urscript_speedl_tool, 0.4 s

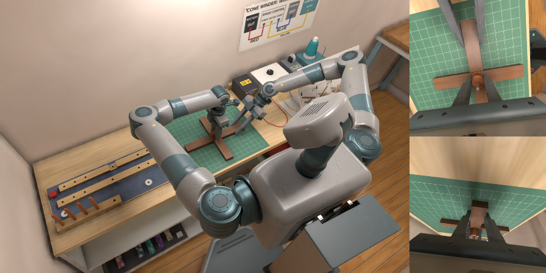R 182 1081 873, -57 76 -30, 46 0 -89, 39. L 81 1066 820, 0 100 0, 45 0 -89, 34. Base. Camera 1101, 2 80 60, 100 -3 0

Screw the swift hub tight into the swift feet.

speedl(in_tool([0.000, 0.000, 0.000, 0.00, 0.00, 0.00]), a=5) # right
rq_move(189) # right
speedl(in_tool([0.000, 0.000, 0.000, 0.00, 0.00, -0.01]), a=5) # left
rq_move(158) # left
set_base([0.000, 0.000, 0.000])
